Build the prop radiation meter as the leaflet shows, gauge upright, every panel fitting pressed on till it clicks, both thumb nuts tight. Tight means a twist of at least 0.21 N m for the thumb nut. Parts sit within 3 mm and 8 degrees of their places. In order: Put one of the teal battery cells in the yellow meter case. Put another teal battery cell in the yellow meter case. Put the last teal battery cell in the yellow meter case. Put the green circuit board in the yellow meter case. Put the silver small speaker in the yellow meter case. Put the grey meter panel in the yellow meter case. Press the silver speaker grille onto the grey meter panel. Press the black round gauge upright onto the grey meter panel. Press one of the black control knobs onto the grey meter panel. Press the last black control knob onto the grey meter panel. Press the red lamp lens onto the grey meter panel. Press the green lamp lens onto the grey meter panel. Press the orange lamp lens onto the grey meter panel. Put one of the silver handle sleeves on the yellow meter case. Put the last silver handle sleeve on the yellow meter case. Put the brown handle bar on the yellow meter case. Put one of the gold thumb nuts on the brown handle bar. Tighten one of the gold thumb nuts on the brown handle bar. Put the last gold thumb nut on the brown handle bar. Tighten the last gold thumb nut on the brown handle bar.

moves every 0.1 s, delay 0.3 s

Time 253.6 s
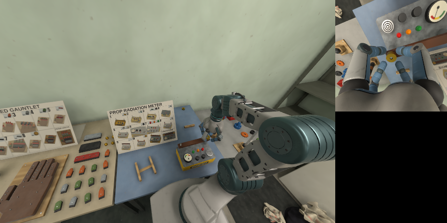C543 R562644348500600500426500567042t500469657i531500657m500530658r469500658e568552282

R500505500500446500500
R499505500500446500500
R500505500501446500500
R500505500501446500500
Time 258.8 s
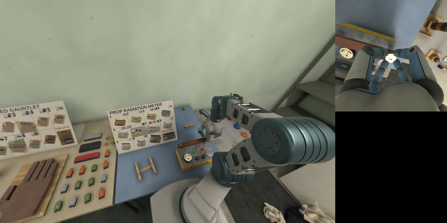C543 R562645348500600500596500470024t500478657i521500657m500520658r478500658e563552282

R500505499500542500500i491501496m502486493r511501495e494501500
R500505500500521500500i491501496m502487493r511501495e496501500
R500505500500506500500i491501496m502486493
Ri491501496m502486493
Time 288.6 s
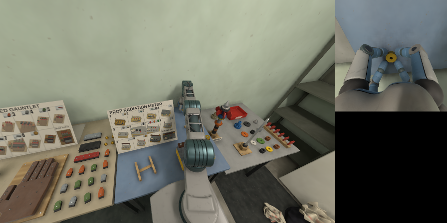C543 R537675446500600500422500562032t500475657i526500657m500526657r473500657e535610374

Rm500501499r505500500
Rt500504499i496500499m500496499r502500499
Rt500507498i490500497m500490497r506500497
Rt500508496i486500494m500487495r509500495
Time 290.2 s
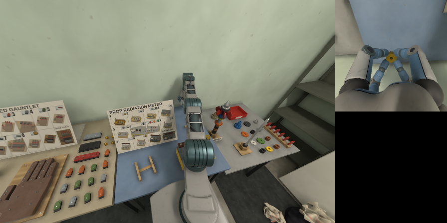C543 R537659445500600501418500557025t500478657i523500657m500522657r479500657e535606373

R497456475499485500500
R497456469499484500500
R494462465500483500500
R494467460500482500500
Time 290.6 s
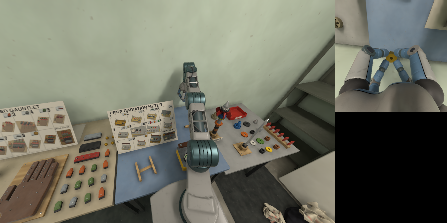C543 R535636438500600501408500538025t500478657i523500657m500522657r479500657e536593369

R497470456499482501500
R495477453499481501500
R493483450499480500500
R494489447499480500500
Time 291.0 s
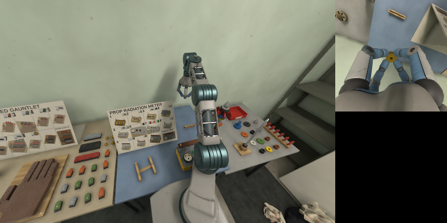C543 R533618423501600501401500514025t500478657i523500657m500522657r479500657e541574355

R495495446499480500500e516479450
R494501445499480500500
R495506445499481500500i489499495m501488494r508499496
R495511445499481500500i489499495m501488494r508499496
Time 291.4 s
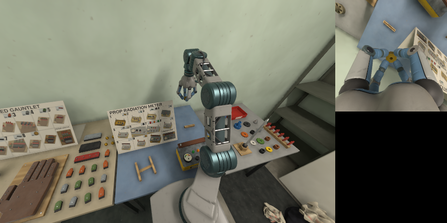C543 R531610402500600501401500485025t500478657i523500657m500522657r479500657e546560335

R494516444499481500500i489499496m501488495r509499497
R494521445499481499500i490499496m501488495r509499497
R493524447499482499500i490499496m501488495r509499496
R493528450499483500500
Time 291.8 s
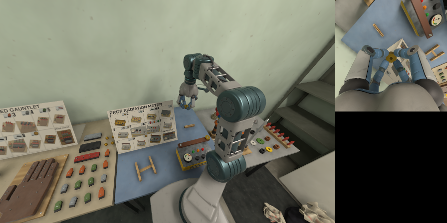C543 R528610379500600501409500458025t500478657i523500657m500521657r479500657e553554314

R493530453499483501500
R492533456499484501500i489499496m501488495r509499496
R490535461499486500500i489499495m501488494r509499496
R489534468499488500500i489499495m501488494r509499496
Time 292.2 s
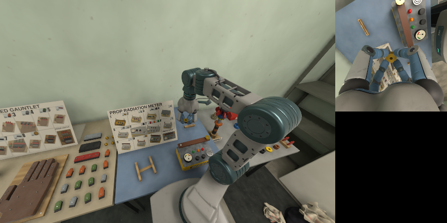C543 R526619357500600501423501436025t500478657i523500657m500522657r479500657e561551296

R489531475499490500500i489499495m501488494r509499496
R491526482499493500500i490499495m501488494r509499496
R493521487499496501500i490499495m501488494r509499496
R496514493500498501500i490499495m501488495r509499496
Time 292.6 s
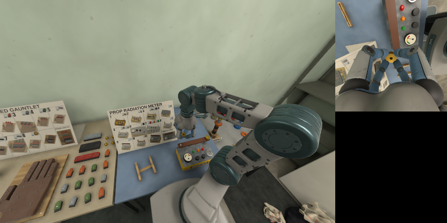C543 R521632342500600501438501422025t500478657i522500657m500521657r479500657e567552288

Ri490499496m501488495r508499496
Ri490499496m501488495r508499496
Ri490498496m501488495r509498496
Ri489498495m501488494r509498496
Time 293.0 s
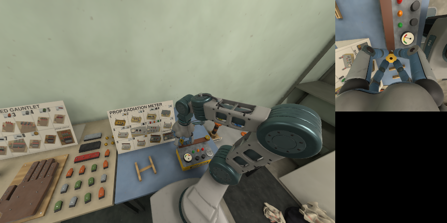C543 R519637337500600500442500418025t500478657i522500657m500521657r479500657e568552288

Ri489498495m501488494r509498496
Ri489498495m501488494r508498496
Ri490498496m501488495r508498497
Ri490498496m501488495r508498497
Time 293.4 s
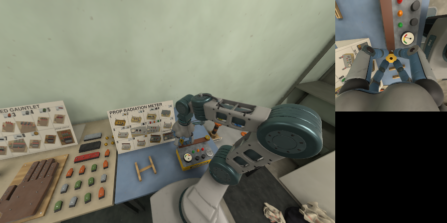C543 R519637337500600500442500418025t500478657i522500657m500521657r479500657e568552288

Ri490498496m501488495r509498497
Ri490498495m501488494r509498496
R500506500i490498496m501488495r509498496
R500510499i490498496m501488495r509498496
R501513498i490498496m501488495r509498496
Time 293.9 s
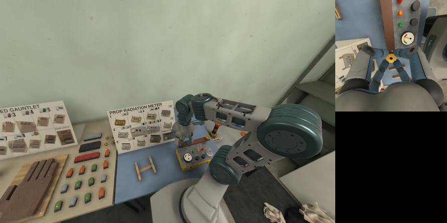C543 R519637337500600500442500419025t500478657i522500657m500521657r478500657e568552288

R501514499i490498496m501488495r509498496
R500513500i490498495m501488494r508498496
R500513500i490498495m501488494r508498496
R500511499i490498495m501488494r508498496
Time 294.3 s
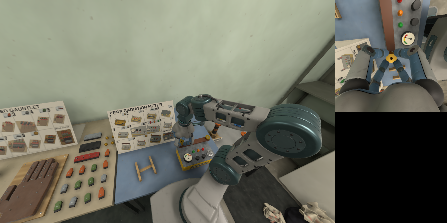C543 R519639337500600500442500419025t500478657i522500657m500521657r479500657e568552289

Ri490498496m501488494r509498496
Ri490498496m501488494r509498496
Ri490498496m501488494r509498496
Ri490498496m501488495r509498497
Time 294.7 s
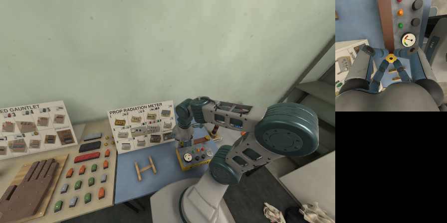C543 R519643337500600500442500419025t500478657i522500657m500521657r478500657e567552289

R500505500i489498495m501488494r509498496
R500507500i489498496m501487494r509498496
R500509500500502500500t500507497i489498495m501487494r509498495
R500508500500519500500i489498495m501487494r509498495
R500507500500539500500i489498495m501487494r509498496
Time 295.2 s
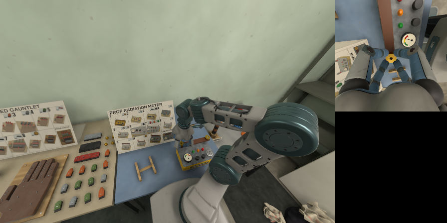C543 R519643336500600500442500419025t500478657i522500657m500521657r479500657e567552289

R501505500500550500500i489498495m501487494r509498496
R501505500499552500500i490498495m501487494r509498496
R501505500499552500500i490498496m501487494r510498496
R500505500500552500500i490498496m501487494r510498496
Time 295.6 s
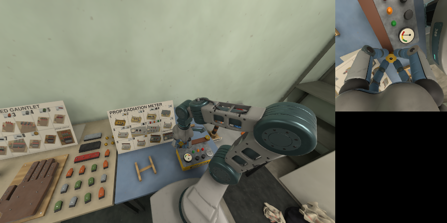C543 R519644337500600501416500445024t500478657i522500657m500521657r478500657e567552290

R500505500500553500500i490498496m501487494r510498496
R501505500500553500500i489498495m501487494r509498496
R501505500500552500500i489497495m501487494r509497496
R500505499500552500500i489497495m501487494r509497496
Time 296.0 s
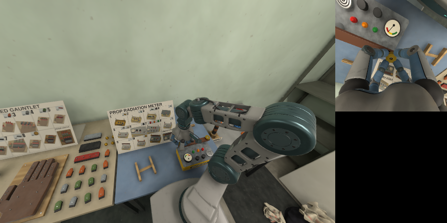C543 R519644337500600500402500518024t500478657i522500657m500521657r478500657e567552290

R500505499500552500500i489497496m501487494r509497496
R500505499500552500500i489497496m501487494r509497496
R500506499500552500500i489497496m501487494r509497496
R500506499500552500500i489497495m501487494r509497496
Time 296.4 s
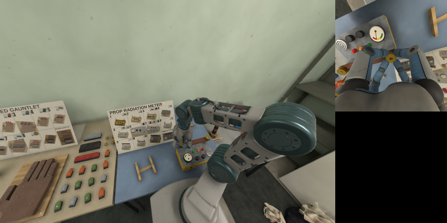C543 R519644337500600500442500581024t500478657i522500657m500521657r478500657e567552290

R500506500500552501500i489497495m501487494r509497496
R500506500500553501500i489497495m501487494r509497496e500498500
R500506500500553500500t500506498i490497496m501487494r509497496e500497501
R500506500500552500500i490497496m501487494r509497496e499499501
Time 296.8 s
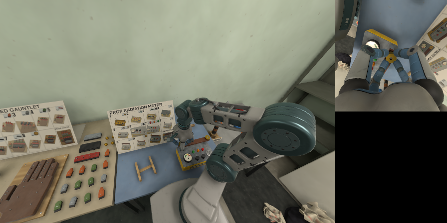C543 R519644337500600500514500599024t500478657i522500657m500521657r478500657e567552290

R500506500500552500500i490497495m501487494r509497496e500500500
R501506500500552500500t500507497i489497495m501487494r509497496e500500500
R500506500500552500500i489497495m501488494r509497496e500500500
R500505500500553500500i490497495m501488494r509497496e500500500
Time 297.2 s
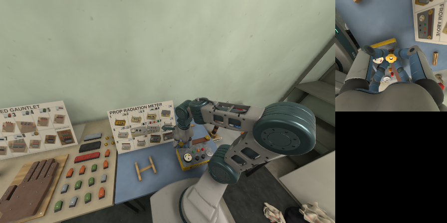C543 R519644337500600500573500568025t500478657i522500657m500521657r478500657e567552290

R500505500500553500500i489497495m501488494r509497496e501499499
R500506500500550500500i489497495m501488494r509497496e500498500
R500505500500533500500i490497495m501488494r509497496
R500505500500513500500i490497496m501488495r509497496
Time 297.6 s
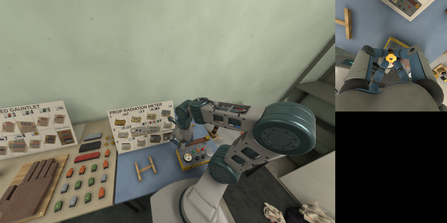C543 R519644337500600500599500489024t500478657i522500657m500521657r478500657e567552290

Ri490497496m501488495r509497496
Ri490497496m501488495r509497496
Ri489497495m501488494r509497496
Rt500504499i494498498m500493497r505498498
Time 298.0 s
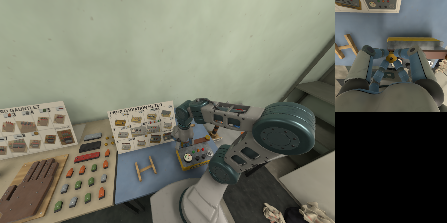C543 R519645337500600500588500452025t500478657i522500657m500521657r478500657e566552290

R500503500t500501500i499500500m500499500r501500500
R500502500500490500500t500498500i502500500m500502500r498500500
R500502500500468500500t500496500i504500500m500504500r496500500
R500503500500451500500t500493500i507500500m500507500r493500500
R500505500500445500500t500494500i506500500m500507500
R500505500500444500500
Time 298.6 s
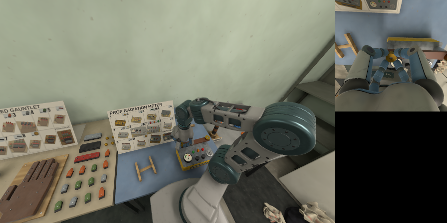C543 R519644336500600500590500457027t500477658i524500658m500523657r477500657e567552290

R500505500500444500500r498500500
R500505500500444500500
R500505500500444500500
R500505500500444500500
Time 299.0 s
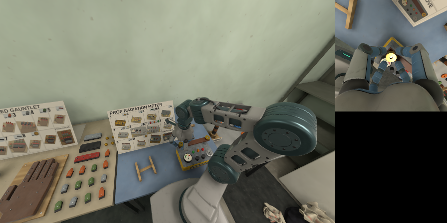C543 R519644336500600500595500531041t500470658i530500658m500530657r471500657e567552290

R500505500500444500500
R500505500500445500500
R500505500500445500500
R500505500500444500500
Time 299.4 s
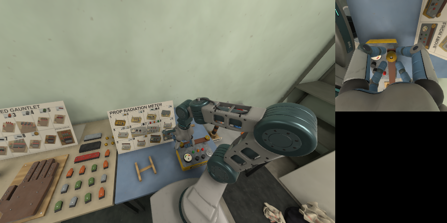C543 R519644336500600500542500591042t500470658i530500658m500530657r470500657e567552290

R500505500500444499500
R500505500500444499500
R500505500500444500500
R500505500500444500500
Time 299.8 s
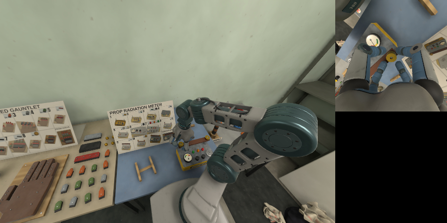C543 R519644337499600500463500593042t500470658i530500658m500530657r470500657e567552289

R500505500500444500500
R499505500500444500500
R499505500500444500500
R499505500501444500500
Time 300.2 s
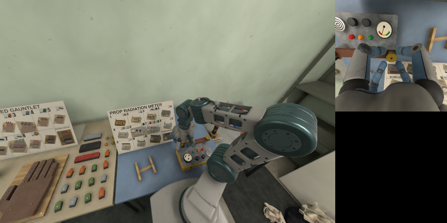C543 R519644337500600500407500536042t500470658i530500658m500530657r470500657e567553289

R500505500501444500500
R500505500500445500500
R500505500500445500500
R500505500500444500500
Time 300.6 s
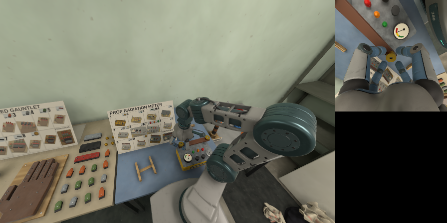C543 R519644337500600500410500456042t500470658i530500658m500530657r470500657e567553290

R500505500501444500500
R500505500501444500500
R499505500500444500500
R499505500500455500500
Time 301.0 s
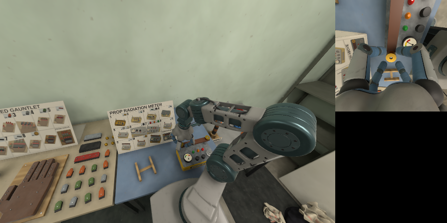C543 R519644336500600499470499405042t500470658i530500658m500530657r470500657e567553290

R500506500500476500500
R500507500
hold
hold
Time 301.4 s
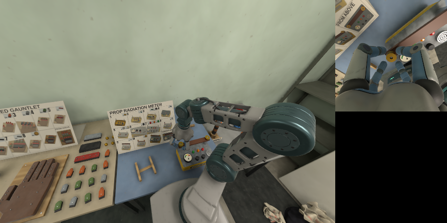C543 R519644337500600500545500410042t500470658i530500658m500530657r470500657e567553290

hold
Rt500505500i495500500m500496500r504500500
hold
R501506500t500505500i495500500m500496500r504500500
Rt500505500i495500500m500496500r504500500
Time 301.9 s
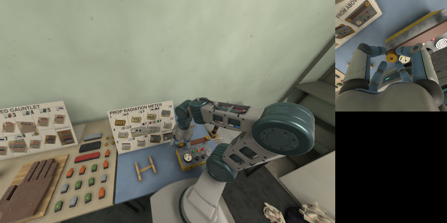C543 R519644337500600500550500414042t500470658i530500658m500530657r470500657e566552290

R500505500t500505500i495500500m500496500r504500500
Rt500505500i495500500m500496500r504500500
Rt500500499i499500499m500496500r504500500
Rt500502499i498500499m500499500r501500500
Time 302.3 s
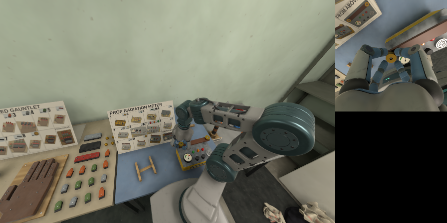C543 R519645337500600500550500413031t500476658i525500658m500526657r474500657e566552290

Rt500506498i493500497m500495498r505500498
Rt500509497i488500495m500491496r509500496
Rt500509496i486500494m500489495r511500495
hold
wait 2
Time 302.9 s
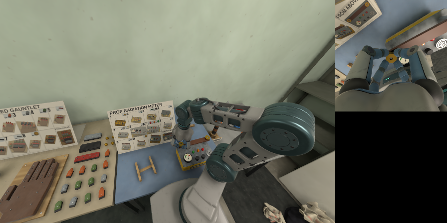C543 R519644337500600500550500413025t500478658i522500658m500523657r478500657e566552290

R500505500500502500500
R500505500500520500500
R500504499500542500500
R500504499500554500500
R500505500500556500500
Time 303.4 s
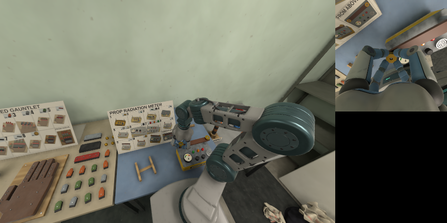C543 R519645337500600500549500413025t500479657i522500657m500522657r478500657e566552290

R500505500500556500500
R500504500500556500500
R500504500500556500500
R500504500500556500500e501498502
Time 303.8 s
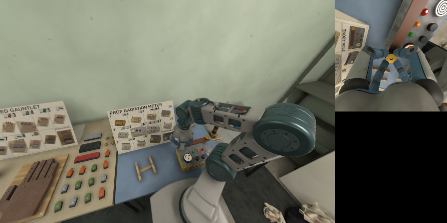C543 R519645337500600500482500402025t500479657i522500657m500522657r478500657e567553290

R500505499499556500500e499497503
R500505499500556500500
R500505500499556500500i489500495r511500495
R500504500500556500500
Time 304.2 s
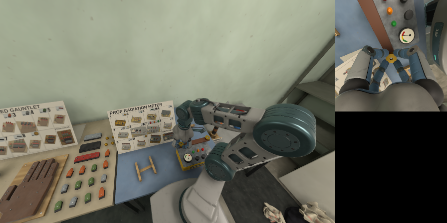C543 R519645337500600500422500438025t500479657i522500657m500522657r478500657e567553290

R500505500500556500500
R500505500500556500500
R500504500500556500500
R500504500500556500500
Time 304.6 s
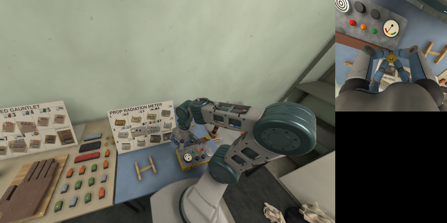C543 R519644337500600500403500525025t500479657i522500657m500522657r478500657e567552290

R500505500500556501500
R500505500500556501500
R500504500500556500500
R500505500500556500500
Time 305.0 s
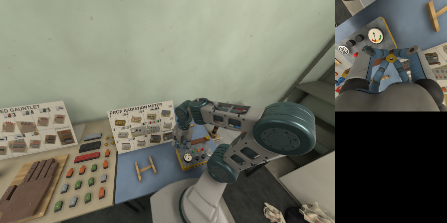C543 R519644336501600500452500588025t500479657i522500657m500522657r478500657e567552290

R500505500500556500500
R501504500500556500500
R500505500500556500500e500498501
R500505500500556500500e500498501
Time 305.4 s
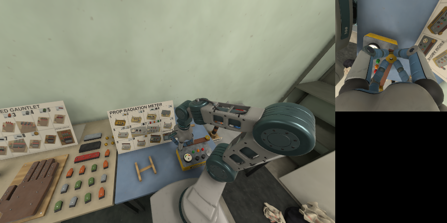C543 R519645336500600500531500595025t500479657i522500657m500522657r478500657e567553290

R501504500500556501500e501499500
R500505500500556500500e500499499
R500505500500556500500e500499500
R501505500500554500500e500499499
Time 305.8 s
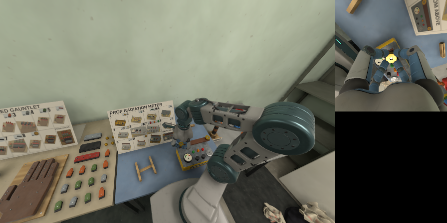C543 R519645337500600500591500542025t500479657i522500657m500522657r478500657e566552290

R500505500500536500500
hold
R500505500500502500500
hold
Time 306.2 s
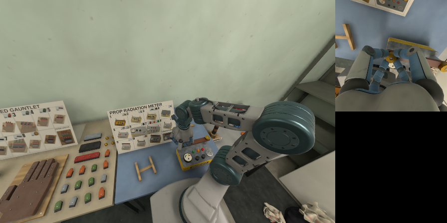C543 R519645336500600500593500463025t500479657i522500657m500522657r478500657e566552290

Rt500506498i490499496m501491496r509499496
R500504499t500503499i495500498m500495498r505500498
R500502499t500501500i499500500m500499500r501500500
R500501499500490500500t500498500i502500500m500502500r498500500
R500502500500469500500t500496500i504500500m500504500r496500500
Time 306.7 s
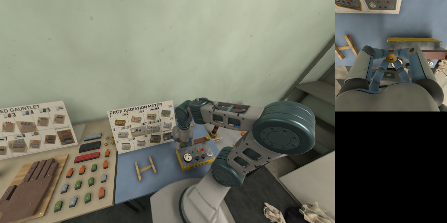C543 R519645337500600500588500452025t500479657i522500657m500522657r478500657e566552290

R500503500500451500500t500492499i507500499m500508500r492500500
R501505500500445500500i507500499m500506500
R501505500500444500500i504500500r496500500
R500505500500444500500t500499500
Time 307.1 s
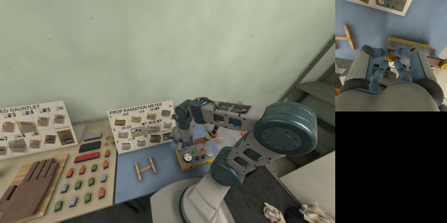C543 R519643337500600500598500479031t500475658i525500658m500525657r475500657e567552290

R499505501500444500500
R499505501500444500500
R500505500500444500500
R500505500500444500500
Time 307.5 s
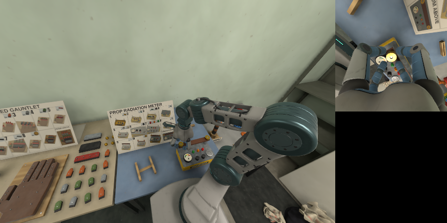C543 R519643336500600500582500558042t500469657i531500658m500530657r470500657e567552290

R500505500500444500500
R500505500500444499500r499500500
R500505499500444499500
R500505500500445500500
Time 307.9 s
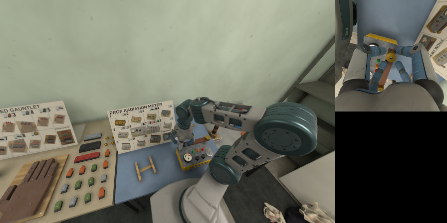C543 R519643337500600500514500599042t500470657i531500658m500530657r470500657e567552290

R500505500500445500500
R500505500500444500500
R499505500500444500500
R499505500500444500500
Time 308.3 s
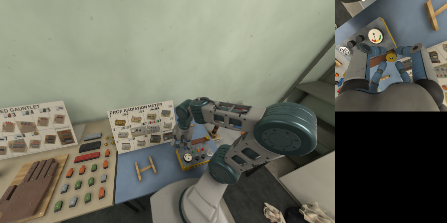C543 R519643337500600500437500578042t500470657i531500658m500530657r469500657e567552290

R500505500500444500500
R500505500500444500500
R500505500501444500500
R500504500501444500500
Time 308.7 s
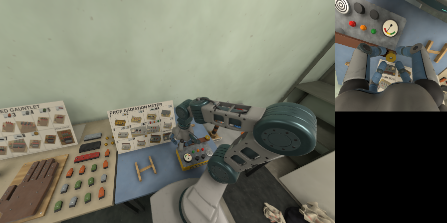C543 R519644337500600500400500507042t500470657i531500658m500530657r469500657e567552290

R500504500500444500500
R500505500500445499500
R500505500500445500500
R500505500500444500500
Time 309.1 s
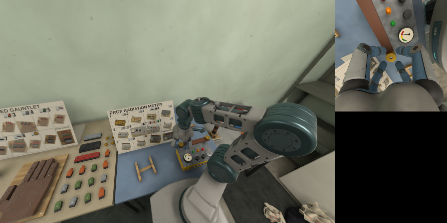C543 R519643337500600500427500432042t500470657i531500658m500530657r469500657e567552290

R500505500501444500500
R500505500501444500500
R500506500500454500500
R500507500500476500500
